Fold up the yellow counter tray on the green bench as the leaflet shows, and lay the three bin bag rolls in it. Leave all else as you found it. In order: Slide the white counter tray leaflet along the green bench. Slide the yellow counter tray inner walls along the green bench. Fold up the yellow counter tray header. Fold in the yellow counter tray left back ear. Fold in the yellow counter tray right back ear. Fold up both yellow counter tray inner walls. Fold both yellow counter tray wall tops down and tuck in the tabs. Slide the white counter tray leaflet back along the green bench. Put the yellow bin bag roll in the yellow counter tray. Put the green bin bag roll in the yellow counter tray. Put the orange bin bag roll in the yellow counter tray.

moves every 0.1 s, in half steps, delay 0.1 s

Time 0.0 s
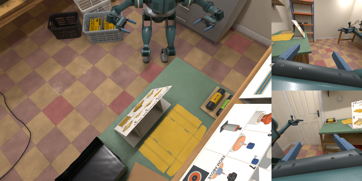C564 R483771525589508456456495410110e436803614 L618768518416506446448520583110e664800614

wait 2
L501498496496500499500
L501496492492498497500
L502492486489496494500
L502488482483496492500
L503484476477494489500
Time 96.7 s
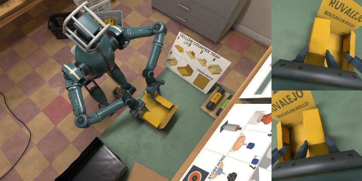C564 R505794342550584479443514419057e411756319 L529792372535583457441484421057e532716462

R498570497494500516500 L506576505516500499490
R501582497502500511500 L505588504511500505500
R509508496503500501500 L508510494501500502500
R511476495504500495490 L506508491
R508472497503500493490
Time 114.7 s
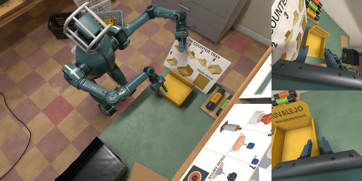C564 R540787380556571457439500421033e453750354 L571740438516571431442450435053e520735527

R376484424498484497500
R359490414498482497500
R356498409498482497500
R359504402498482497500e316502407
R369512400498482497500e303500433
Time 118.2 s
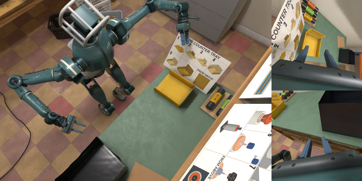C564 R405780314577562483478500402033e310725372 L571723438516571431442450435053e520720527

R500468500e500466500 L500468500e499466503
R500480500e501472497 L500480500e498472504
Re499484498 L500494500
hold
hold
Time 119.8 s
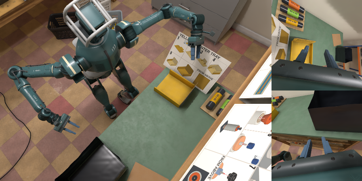C564 R395775311573562470461500408033e312718384 L581718403504571430432450446053e546712500

hold
hold
hold
hold
E502500
E517500
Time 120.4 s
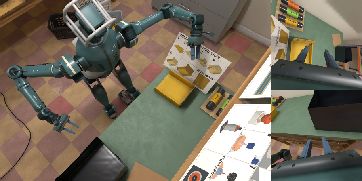C564 R395775311573562470461500408033e312718384 L580717404504571430432450446053e545712501

E540501
E558501
E556501
hold
hold
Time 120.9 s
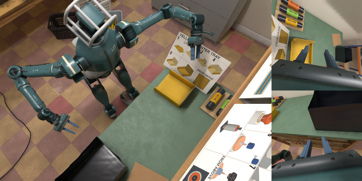C564 R395775311573562470461500408033e312718384 L580717403504571430432450446053e545712501

hold
hold
hold
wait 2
L529506548500494500500
L559514595500488500500
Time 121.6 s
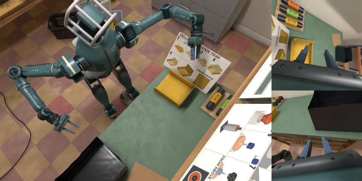C564 R395775311573562470461500408033e312718384 L580717403504571430432450446053e545712501

L573518620498484501500
L570516614500486500500
L565516606500486500500
L558514598500486500500
L546512577500490500500
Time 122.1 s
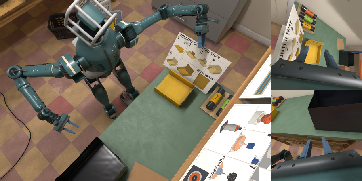C564 R395775311573562470461500408033e312718384 L597721431512570430439450439053e540722509

L529506548502494499500
L516504523
hold
hold
hold
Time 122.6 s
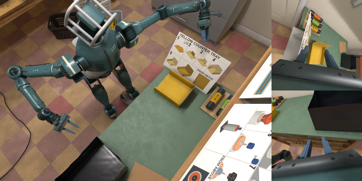C564 R395775311573562470461500408033e312718384 L604723443516571431442450436053e539724511

hold
hold
L497496499
L496496500
hold
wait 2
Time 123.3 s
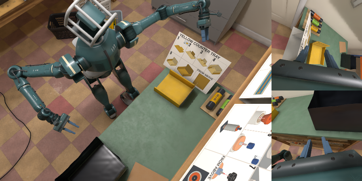C564 R395775311573562470461500408033e312718384 L604722443516571431442450436053e539724511

L515538519
L528578533e486528512
L525594527e486536512
L513584506
L502574487
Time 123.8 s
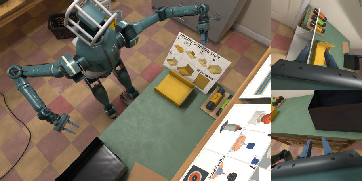C564 R395775311573562470461500408033e312718384 L608737448516571431442450436053e537728513

L498564476
L501548474
L503532477
L502516487
hold
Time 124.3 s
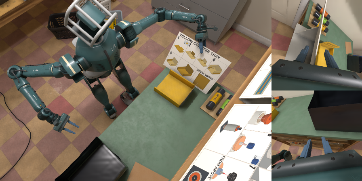C564 R395775311573562470461500408033e312718384 L609751442516571431442450436053e535730514

hold
hold
L500500500500500500460
L500500500500500500460
L500500500500500500460
L500500500500500500460
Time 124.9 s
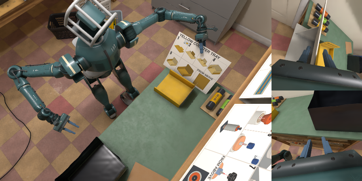C564 R395775311573562470461500408033e312718384 L609751442516571431442450436038e535730514

L500500500500500500466
hold
hold
hold
hold
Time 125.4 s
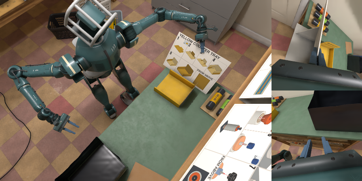C564 R395775311573562470461500408033e312718384 L609751442516571431442450436003e535730514

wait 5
L500494500
L501476502
L504450502
L502420503498500501500
L499398503
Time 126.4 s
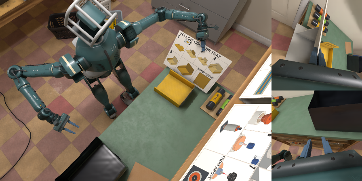C564 R395775311573562470461500408033e312718384 L609746442516571431442451435003e536729513

L497382502497502499500
L493378499497504499500
L488392495497506499500
L482410489497506499500
L482438489497506499500
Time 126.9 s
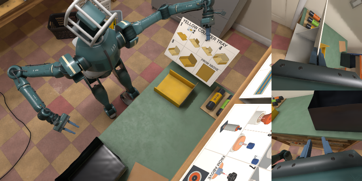C564 R395775311573562470461500408033e312718384 L608717443513571431440450437003e542718507

L486460492
L493480495500502500500
hold
hold
L501500502498500501500
